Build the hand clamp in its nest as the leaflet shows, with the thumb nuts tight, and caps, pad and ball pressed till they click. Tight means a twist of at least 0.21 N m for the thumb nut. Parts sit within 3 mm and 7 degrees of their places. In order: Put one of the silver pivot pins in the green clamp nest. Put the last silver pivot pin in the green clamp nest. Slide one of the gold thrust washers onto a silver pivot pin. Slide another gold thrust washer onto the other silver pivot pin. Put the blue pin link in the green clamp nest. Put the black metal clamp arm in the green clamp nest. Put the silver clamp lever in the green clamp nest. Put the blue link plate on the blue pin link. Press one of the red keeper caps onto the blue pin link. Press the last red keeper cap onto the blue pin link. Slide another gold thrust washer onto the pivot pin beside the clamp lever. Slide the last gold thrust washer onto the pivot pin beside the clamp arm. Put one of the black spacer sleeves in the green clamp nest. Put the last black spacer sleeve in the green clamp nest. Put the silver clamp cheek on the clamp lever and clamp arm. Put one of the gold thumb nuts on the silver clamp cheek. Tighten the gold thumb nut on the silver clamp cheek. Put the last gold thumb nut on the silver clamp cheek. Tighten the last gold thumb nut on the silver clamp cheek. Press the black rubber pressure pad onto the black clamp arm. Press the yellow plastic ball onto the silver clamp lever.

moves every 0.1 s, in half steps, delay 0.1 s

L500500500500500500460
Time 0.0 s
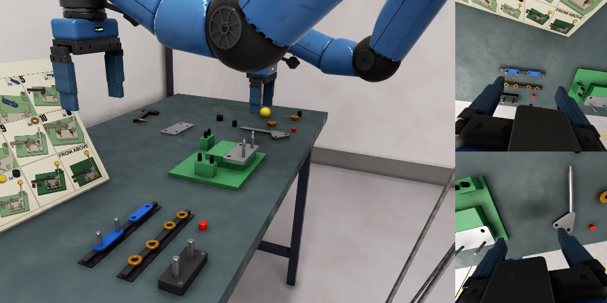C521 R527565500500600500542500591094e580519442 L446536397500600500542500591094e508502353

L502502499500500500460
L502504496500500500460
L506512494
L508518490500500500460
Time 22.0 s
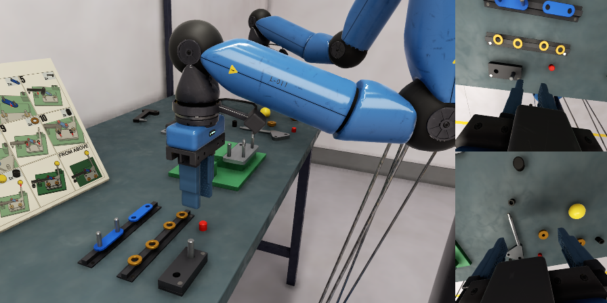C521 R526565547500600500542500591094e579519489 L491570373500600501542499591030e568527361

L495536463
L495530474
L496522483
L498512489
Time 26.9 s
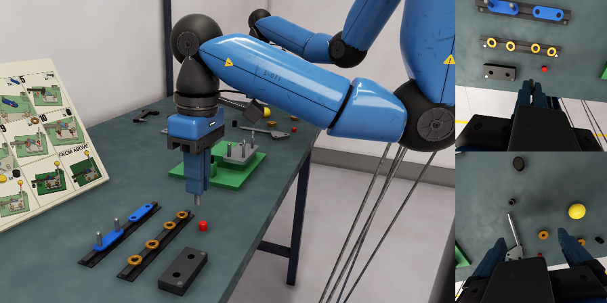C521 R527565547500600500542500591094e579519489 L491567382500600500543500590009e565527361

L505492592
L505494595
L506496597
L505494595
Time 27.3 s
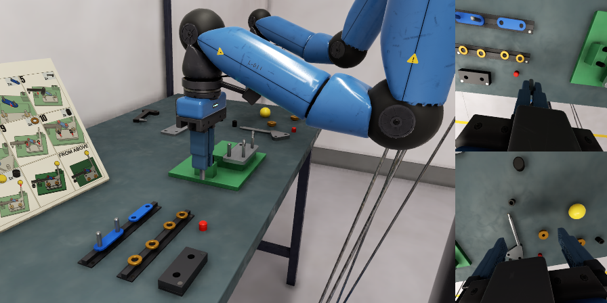C521 R526565547500600500542500591094e579519489 L491565403500600499543500590009e558527364

L504490593
L506490594
L512492592
L520496589
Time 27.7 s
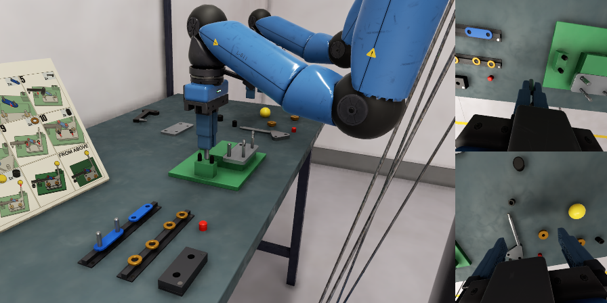C521 R526565547500600500542500591094e579519489 L493564424500600500543500590009e549527372

L527498590
L533498591
L537496590
L540496586
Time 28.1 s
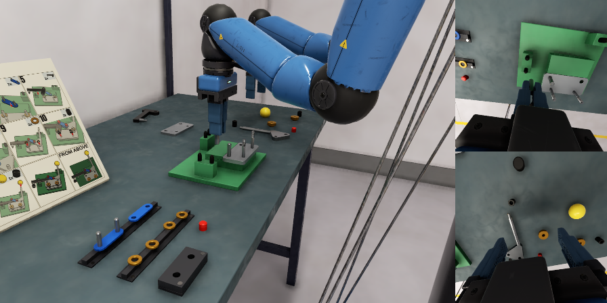C521 R526565547500600500542500591094e579519489 L498563444500600500543500590009e545524382

L541500581
L538508573
L533516565
L525524548
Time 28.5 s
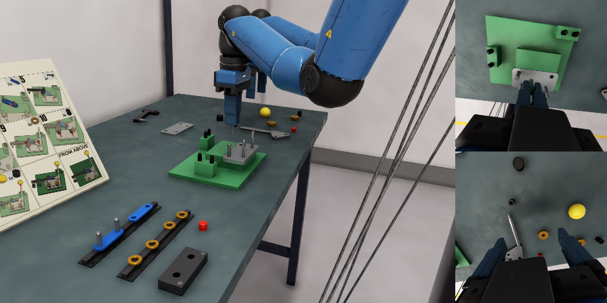C521 R526565547500600500542500591094e579519489 L507564462500600500543500590009e543521393

L521530532
L518530520
L513524513
L510516508
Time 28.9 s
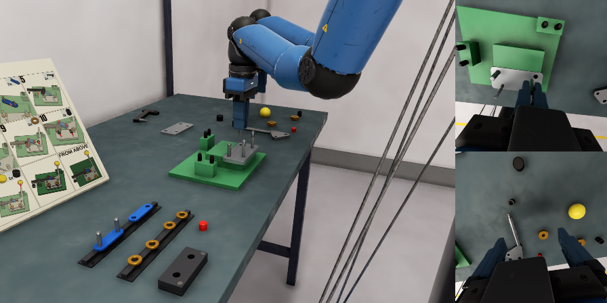C521 R526565547500600500542500591094e579519489 L512570470500600500543500590009e544519398

L507510503
hold
hold
hold
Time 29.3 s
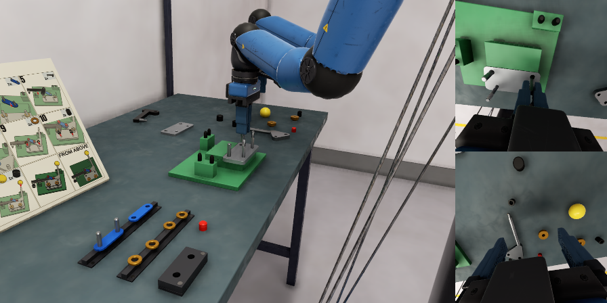C521 R526565547500600500542500591094e579519489 L513572471500600500543500590009e544519398

L498502501
L497504502
L498504504
L501502504
hold
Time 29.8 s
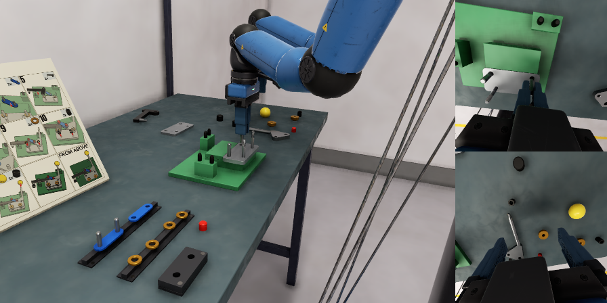C521 R526565547500600500542500591094e579519489 L513573472500600500543500590009e544519398

L500500500
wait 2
L500500500
L500502500
L500502500
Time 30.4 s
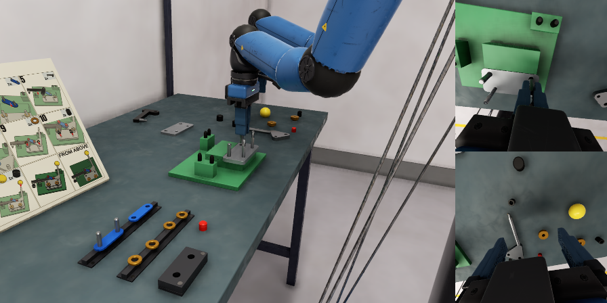C521 R526565547500600500542500591094e579519489 L513574472500600500543500590009e544519399

L500504500
L500504500
L500504500
L500504500
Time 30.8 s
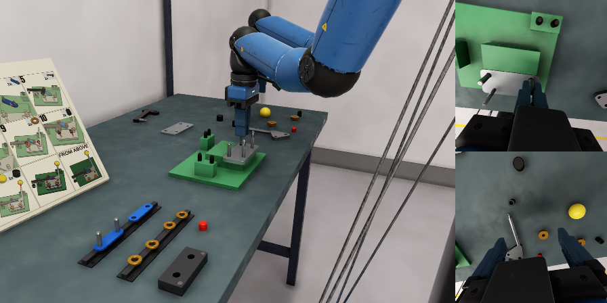C521 R526565547500600500542500591094e579519489 L512575472500600500543500590009e544519399

L500506500
L502506499
L502506499
L500506500
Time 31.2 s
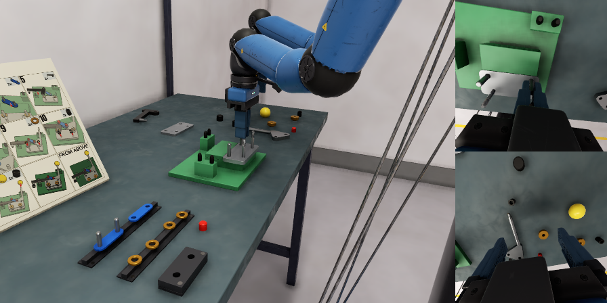C521 R526565547500600500542500591094e579519489 L513576472500600500543500590009e544519399

L500506500
hold
L500502500
L500504500
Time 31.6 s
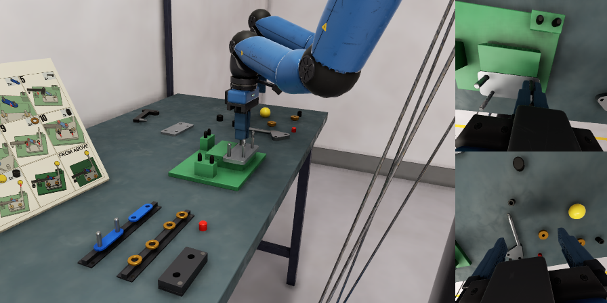C521 R526565547500600500542500591094e579519489 L513577472500600500543500590009e544519399

L503506501
L503506501
L503508501
L500500500
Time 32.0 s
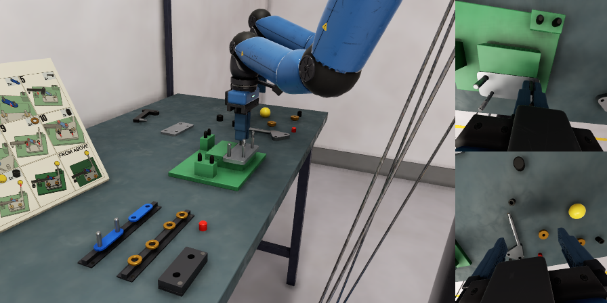C521 R526565547500600500542500591094e579519489 L513577472500600500543500590009e544519399

hold
hold
hold
hold
hold
